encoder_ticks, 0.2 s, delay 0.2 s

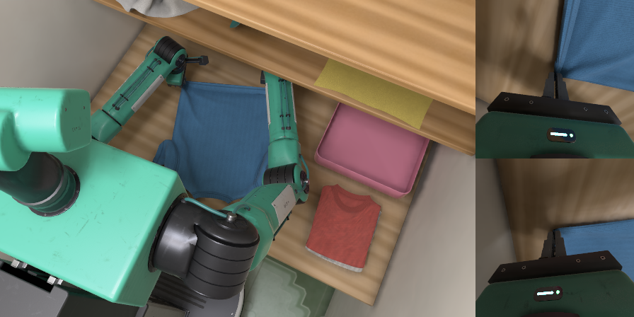R joints 36 9 -35 61 24 -79 -79, 698 -142 41, 18 4 -98, -95 -24 -18, 3. L joints 21 2 -18 79 3 -90 -59, 619 158 41, 16 4 -99, -96 -24 -17, 4. Torso joints 822. Base. Camera -3 -333 1265, 33 16 -93, 38 -92 -2
2460,2146,1655,2748,2317,1153,1148,3,2282,2069,1844,2949,2081,1025,1375,4,822,0,0,2048

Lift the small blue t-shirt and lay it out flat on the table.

2545,2091,1651,2561,2344,1119,1108,0,2346,2056,1868,2832,2131,982,1346,6,822,0,0,2048
